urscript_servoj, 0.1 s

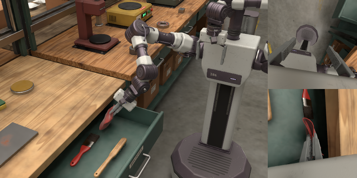R joints -56 141 36 107 -70 -24 -46, 571 -450 838, 41 -54 -74, 16 -75 64, 4. L joints 161 2 -101 100 -60 67 -160, 305 -56 1121, 0 0 -100, 0 -100 0, 104. Torso joints 558. Camera 1564 181 1757, -75 -38 -55, -45 89 0
servoj([-0.9843, 2.4585, 0.6224, 1.8601, -1.2208, -0.4106, -0.8092]) # right
rq_move(244) # right
servoj([2.8027, 0.0314, -1.7657, 1.7368, -1.0496, 1.1767, -2.7913]) # left
rq_move(0) # left
set_torso([0.558])

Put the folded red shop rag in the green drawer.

servoj([-0.9842, 2.4586, 0.6224, 1.8598, -1.2206, -0.4102, -0.8114]) # right
rq_move(255) # right
